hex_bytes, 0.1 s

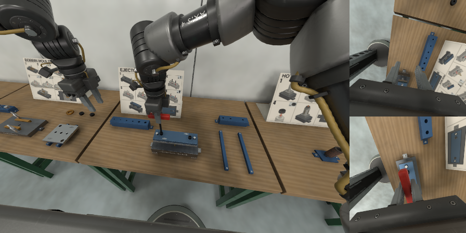R -64 350 329, 1 100 0, 14 0 99, 18. L -308 293 350, 0 100 0, 14 0 99, 40. Base. Camera 577, 0 72 70, 100 0 0

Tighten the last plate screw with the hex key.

80280280B800800800FFF800800800800800800A30800800800
